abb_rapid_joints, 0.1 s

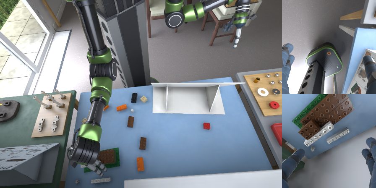R joints 39 10 89 -40 -101 -72, 394 -574 152, 14 -16 -98, 87 50 4, 111, tips 0 -55 145, 12 76 146, -12 71 147. L joints 54 -7 120 42 -107 105, 328 441 217, 0 0 -100, 82 -58 0, 126, tips 0 75 145, 12 -74 147, -12 -74 147. Torso joints 719. Base. Camera 634 -374 863, -46 24 -86, 60 79 -10
T_ROB_R: MoveAbsJ [39.4,9.6,89.3,-39.8,-100.7,-71.8], vmax, fine, tool0;
T_ROB_R: g_MoveTo 111.3;
T_ROB_R: Set_thumb [0.0,-54.9,145.2];
T_ROB_R: Set_index [11.5,76.0,145.5];
T_ROB_R: Set_middle [-11.5,70.9,147.0];
T_ROB_L: MoveAbsJ [54.2,-7.0,119.6,42.3,-106.7,105.4], vmax, fine, tool0;
T_ROB_L: g_MoveTo 126.1;
T_ROB_L: Set_thumb [0.0,75.2,145.4];
T_ROB_L: Set_index [11.5,-74.1,146.5];
T_ROB_L: Set_middle [-11.5,-74.1,146.5];
Set_torso [719.0];
Set_base [0.0,0.0,0.0];

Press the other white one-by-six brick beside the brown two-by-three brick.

T_ROB_R: MoveAbsJ [39.2,12.6,84.5,-40.4,-94.0,-82.4], vmax, fine, tool0;
T_ROB_R: g_MoveTo 111.4;
T_ROB_R: Set_thumb [0.0,-55.0,145.1];
T_ROB_R: Set_index [11.5,75.9,145.6];
